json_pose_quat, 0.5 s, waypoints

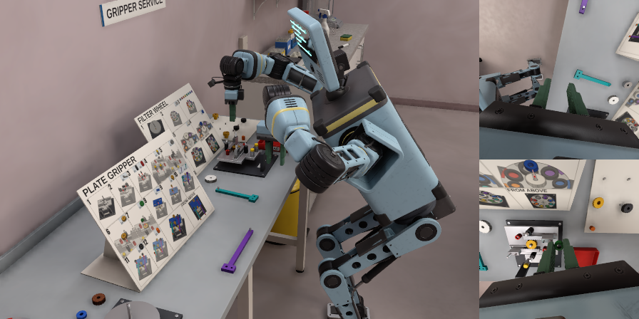R 533 -142 152, 0 -1 -100, 0 -100 1, 17. L 350 270 172, -1 1 -100, 97 -24 -1, 32. Base. Camera 321 1596 828, 10 -89 -44, -99 -10 -1
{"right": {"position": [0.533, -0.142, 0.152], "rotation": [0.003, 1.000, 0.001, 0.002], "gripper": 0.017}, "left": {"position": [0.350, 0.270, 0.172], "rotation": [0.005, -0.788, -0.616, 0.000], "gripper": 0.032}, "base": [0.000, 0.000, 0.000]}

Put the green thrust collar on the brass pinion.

{"right": {"position": [0.512, -0.054, 0.121], "rotation": [0.000, 0.993, -0.121, 0.001], "gripper": 0.000}}
